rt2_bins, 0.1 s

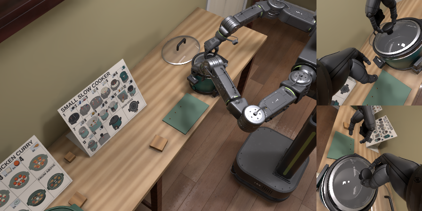R 529 186 209, 1 -1 -100, 55 83 -1, 19, tips 14 17 105, 13 60 105, 5 37 53, -8 36 47, -18 35 43. L 503 331 199, 0 -1 -100, -91 42 0, 22, tips 13 -15 105, 13 -63 105, 5 -36 62, -8 -34 55, -18 -33 50. Base. Camera 31 1332 1399, 36 -49 -80, -81 -59 0

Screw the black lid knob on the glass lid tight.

0 128 128 128 128 128 128 191 124 107 134 126 147 134 128 128 128 128 128 128 128 128 128 128 128 128 128 128 128 185 128 128 128 128 128 128 128 128 128 128 128 128 128 128 128 128 128 128
